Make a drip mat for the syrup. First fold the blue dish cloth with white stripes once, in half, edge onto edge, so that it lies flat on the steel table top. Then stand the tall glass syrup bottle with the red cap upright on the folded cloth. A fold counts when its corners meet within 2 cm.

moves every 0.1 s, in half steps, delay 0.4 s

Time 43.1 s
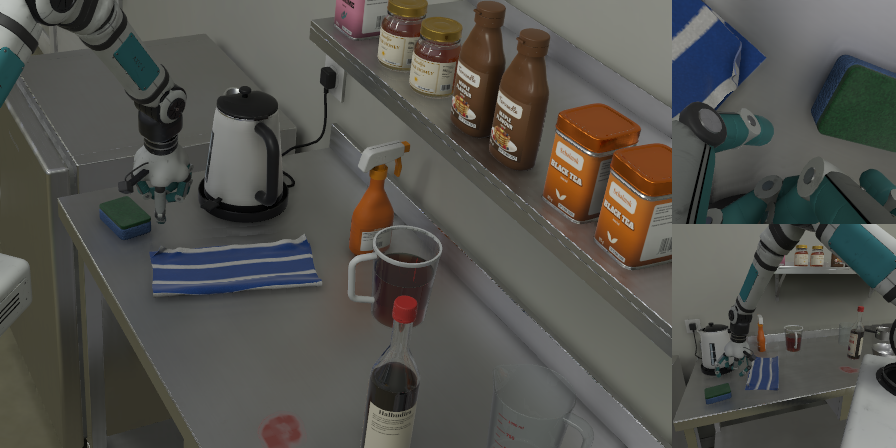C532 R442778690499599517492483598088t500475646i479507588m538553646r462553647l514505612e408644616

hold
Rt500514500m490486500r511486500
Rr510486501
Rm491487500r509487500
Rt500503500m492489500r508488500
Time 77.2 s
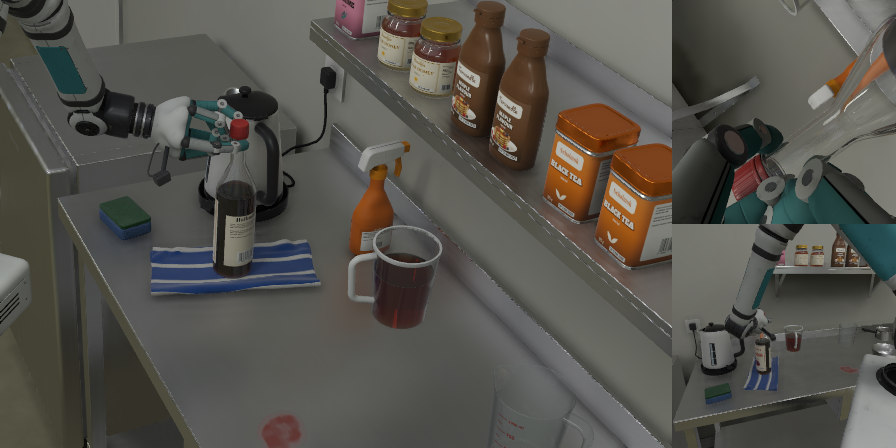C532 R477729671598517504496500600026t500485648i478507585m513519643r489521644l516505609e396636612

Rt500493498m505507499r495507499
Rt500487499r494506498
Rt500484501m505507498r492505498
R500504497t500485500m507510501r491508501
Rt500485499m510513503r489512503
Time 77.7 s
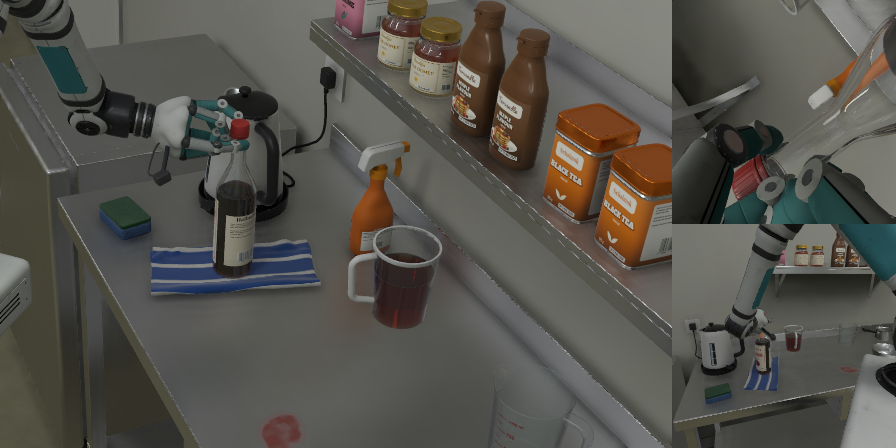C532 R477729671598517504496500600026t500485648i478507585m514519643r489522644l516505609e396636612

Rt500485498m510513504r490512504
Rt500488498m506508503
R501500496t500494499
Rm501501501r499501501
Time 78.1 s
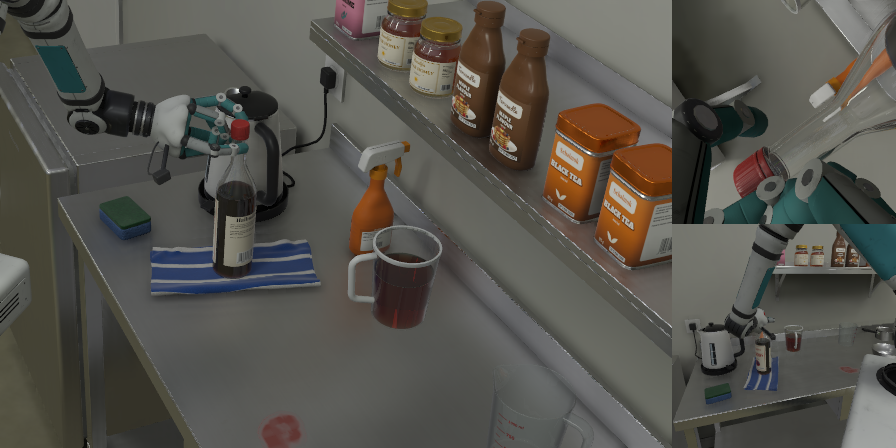C532 R477729671598517504496500600054t500467647i479507585m521529642r480530643l515505609e395635612

hold
Rt500499501
Rt500498501
Rt500498501
R492496497
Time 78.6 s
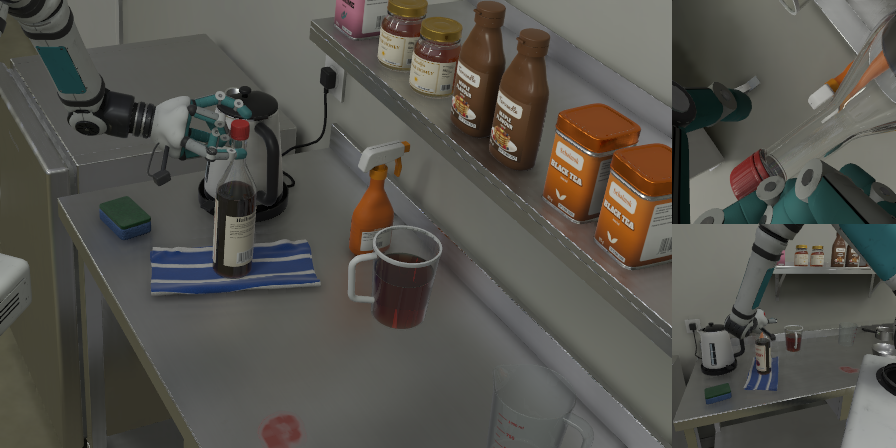C532 R477729671598517504496500600080t500453645i479507585m529539646r472540646l515505609e396636612

R478492496
R464484495
R454476495
R456460495
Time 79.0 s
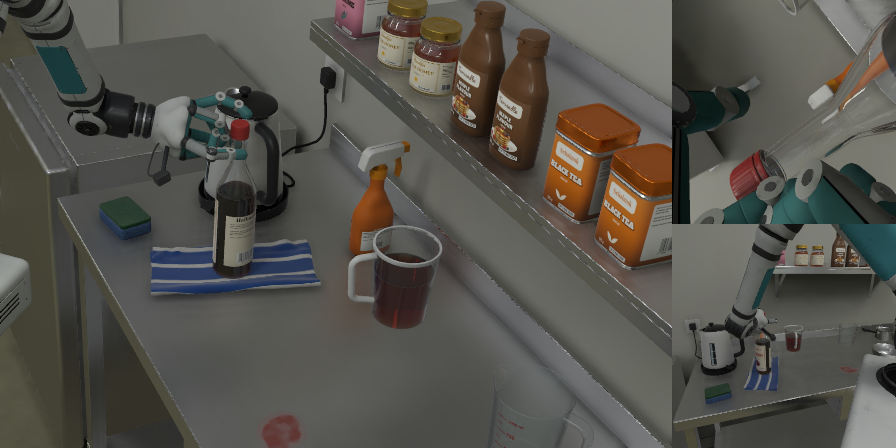C532 R477729671598517504496500600082t500451647i479507585m529540646r471540646l515505609e396636612

R471438496
R482422497
R491416496
R494420498
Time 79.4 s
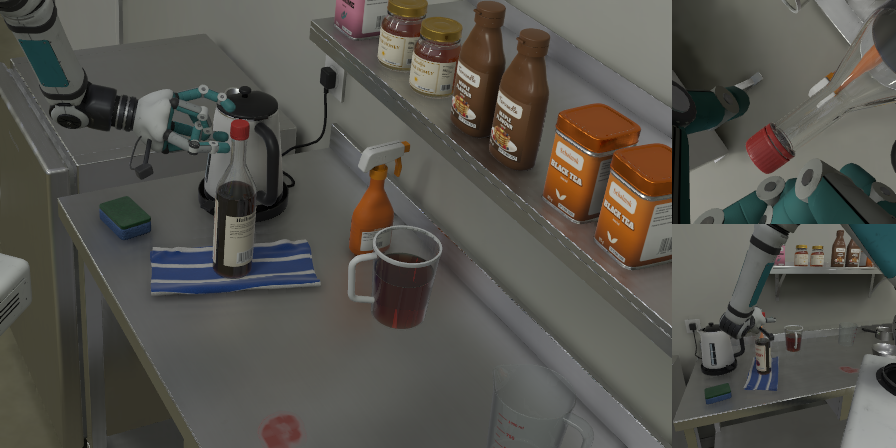C532 R468726670598517505495500600082t500451647i479507585m529540646r471540646l515505609e391633610

R497432498
R497448498500500500500
R500468497
R500482497
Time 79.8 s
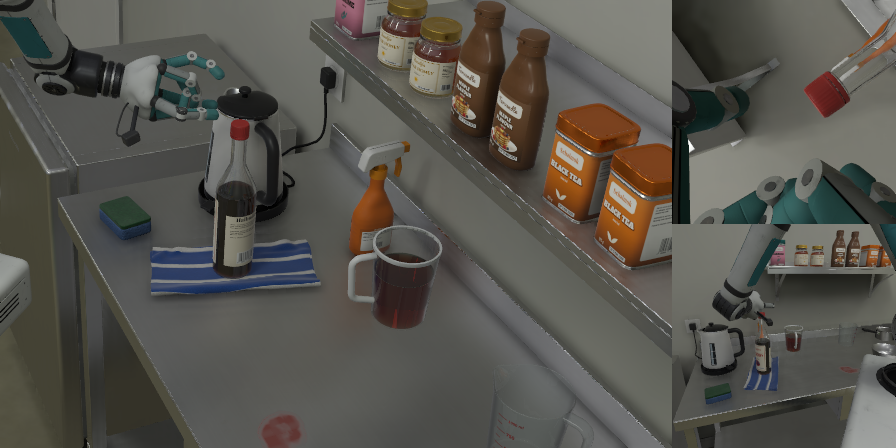C532 R465709670598517504495500600082t500451647i479507585m529540646r471540646l515505609e387626600

hold
hold
hold
hold
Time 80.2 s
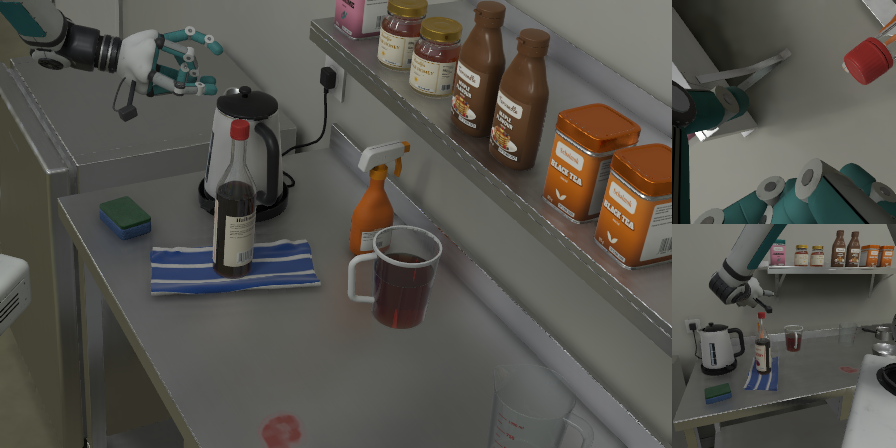C532 R464700670598518505495500600082t500451647i479507585m529540646r471540646l515505609e385622592

hold
hold
hold
hold
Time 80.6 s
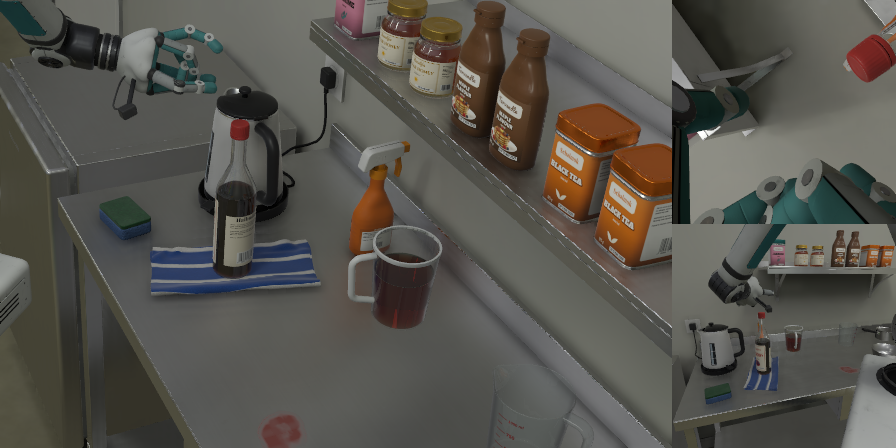C532 R464699670598517504495500600082t500451647i479507585m529540646r471540646l515505609e384622592

hold
hold
hold
hold
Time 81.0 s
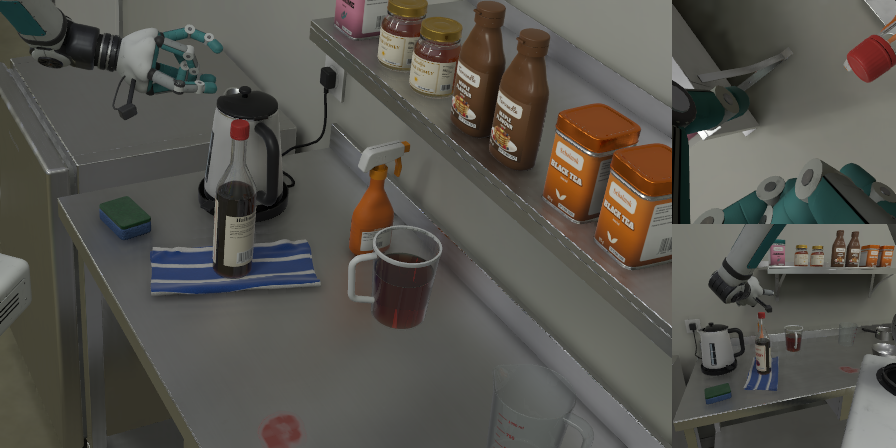C532 R464699670598517504495500600082t500451647i479507585m529540646r471540646l515505609e384622592

done
